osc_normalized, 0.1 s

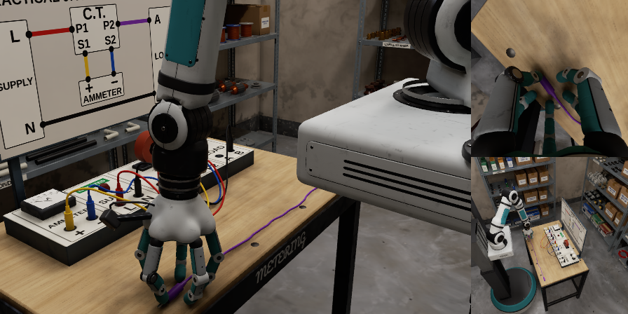R 335 261 819, -1 9 -100, 9 -99 -9, 49, tips 0 -33 147, 31 -10 147, 20 26 147, -19 26 147, -31 -10 147. Base. Camera -137 677 1267, 61 -71 -36, -76 -65 -1

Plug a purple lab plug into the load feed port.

[-0.001, 0.001, -0.009, 0.000, 0.000, 0.000, 0.38, 0.000, 0.000, 0.000, 0.000, 0.000, 0.000, 0.000, 0.000, 0.000, 0.000, 0.000, 0.000, 0.000, 0.000, 0.000, 0.000, 0.000, 0.000]
